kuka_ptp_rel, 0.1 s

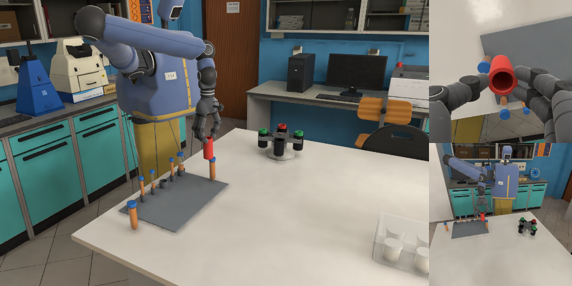R joints 123 40 -120 118 -72 17 -109, 676 -219 1147, 0 -2 -100, 7 -100 2, 32, tips 0 -27 175, 15 28 178, -15 27 178. Torso joints 791. Base. Camera 1724 -1062 1666, -71 59 -38, 65 76 -2

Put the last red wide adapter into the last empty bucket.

PTP_REL {A1 -0.26, A2 -2.70, A3 1.24, A4 -0.90, A5 0.18, A6 0.86, A7 2.08}
GRIP(17.2)
SET_torso({t1 -0.9})
